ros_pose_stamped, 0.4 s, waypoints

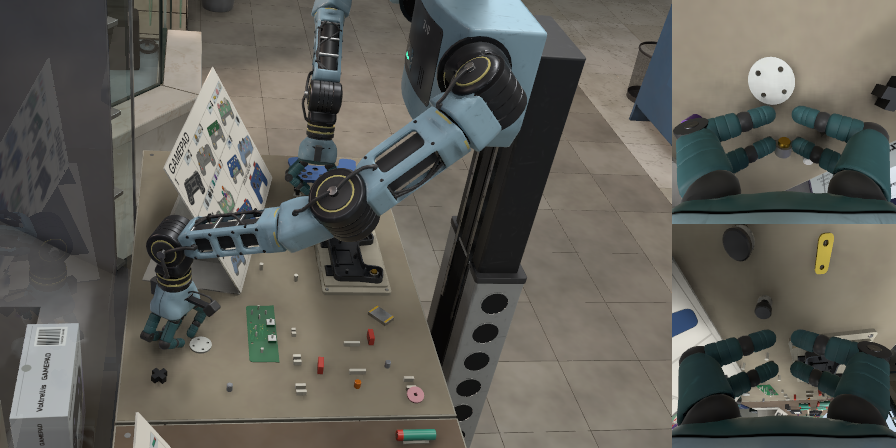R 251 -155 53, 6 34 -94, -99 16 0, 12, tips 19 -14 109, 19 14 109, -19 14 109, -19 -13 109. L 531 228 -5, -5 4 -100, 61 79 0, 13, tips 19 14 109, 19 -15 109, -19 -15 109, -19 16 109. Base. Camera 520 1326 1069, -18 -79 -58, -98 13 12
right_pose: {position: {x: 0.2509, y: -0.1550, z: 0.0525}, orientation: {x: -0.637, y: 0.750, z: 0.112, w: 0.135}}
right_gripper: {position: 0.0121}
right_thumb: {thumb_x: 0.0186, thumb_y: -0.0144, thumb_z: 0.1094}
right_index: {index_x: 0.0186, index_y: 0.0139, index_z: 0.1090}
right_middle: {middle_x: -0.0186, middle_y: 0.0140, middle_z: 0.1090}
right_ring: {ring_x: -0.0186, ring_y: -0.0135, ring_z: 0.1090}
left_pose: {position: {x: 0.5305, y: 0.2281, z: -0.0054}, orientation: {x: -0.322, y: -0.946, z: -0.012, w: 0.033}}
left_gripper: {position: 0.0132}
left_thumb: {thumb_x: 0.0186, thumb_y: 0.0143, thumb_z: 0.1090}
left_index: {index_x: 0.0186, index_y: -0.0151, index_z: 0.1086}
left_middle: {middle_x: -0.0186, middle_y: -0.0155, middle_z: 0.1091}
left_ring: {ring_x: -0.0186, ring_y: 0.0157, ring_z: 0.1089}
base: {forward: 0.0000, left: 0.0000, turn_left: 0.000}

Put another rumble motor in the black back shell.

right_pose: {position: {x: 0.2511, y: -0.1549, z: 0.0524}, orientation: {x: -0.637, y: 0.750, z: 0.112, w: 0.135}}
right_gripper: {position: 0.0120}
right_index: {index_x: 0.0186, index_y: 0.0143, index_z: 0.1094}
right_middle: {middle_x: -0.0186, middle_y: 0.0141, middle_z: 0.1088}
right_ring: {ring_x: -0.0186, ring_y: -0.0131, ring_z: 0.1085}
left_pose: {position: {x: 0.5305, y: 0.2281, z: -0.0056}, orientation: {x: -0.322, y: -0.946, z: -0.012, w: 0.032}}
left_gripper: {position: 0.0057}
left_thumb: {thumb_x: 0.0186, thumb_y: 0.0108, thumb_z: 0.1079}
left_index: {index_x: 0.0186, index_y: -0.0116, index_z: 0.1077}
left_middle: {middle_x: -0.0186, middle_y: -0.0116, middle_z: 0.1074}
left_ring: {ring_x: -0.0186, ring_y: 0.0119, ring_z: 0.1073}
